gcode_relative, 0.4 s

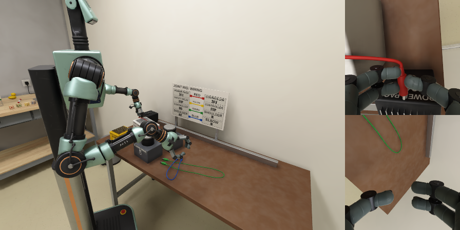R 471 -310 235, 78 -14 -61, 62 24 74, 23, tips 0 -20 129, 12 19 131, -12 20 131. L 413 536 95, 16 -16 -97, -24 95 -20, 4, tips 0 11 130, 12 -10 132, -12 -10 131. Base. Camera 125 -930 717, 36 85 -38, 92 -38 2

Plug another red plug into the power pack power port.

T1 G91 G1 X0.0 Y0.0 Z0.0 A0.0 B0.0 C0.0 S22.9
T2 G91 G1 X2.3 Y-1.9 Z-0.2 A-3.2 B0.0 C2.5 S0.0
T2 M100 (thumb) 0.0 -0.9 -1.1
T2 M100 (index) 0.0 1.6 -0.8
T2 M100 (middle) 0.0 1.4 -0.9
